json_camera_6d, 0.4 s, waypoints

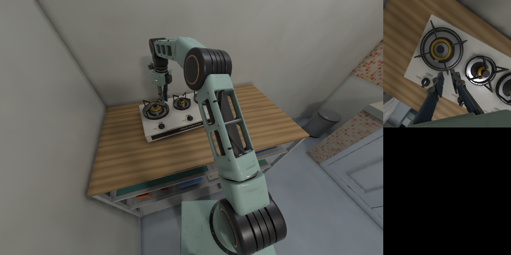R -164 -166 759, -9 62 78, 43 -68 60, 22. Camera 1513, 0 -66 -75
{"arm": {"position": [-0.164, -0.166, 0.759], "rotation": [-0.900, -0.385, 0.204, 0.427, -0.680, 0.597], "gripper": 0.022}}

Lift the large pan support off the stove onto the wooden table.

{"arm": {"position": [-0.191, -0.161, 0.781], "rotation": [-0.916, -0.364, 0.170, 0.388, -0.694, 0.607], "gripper": 0.022}}
